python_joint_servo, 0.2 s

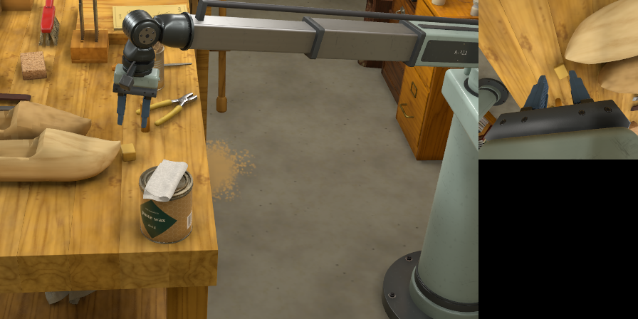R joints -20 102 285 304 1 -95 115, 1072 381 117, 11 5 -99, 99 -9 11, 42. Camera 1031 1923 1074, -11 -82 -57, -99 10 5
arm.servo_j([-0.355, 1.787, 0.285, 0.304, 0.010, -1.662, 2.010])
arm.gripper.move(0.042)

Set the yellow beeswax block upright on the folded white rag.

arm.servo_j([-0.348, 1.782, 0.283, 0.302, -0.005, -1.654, 1.856])
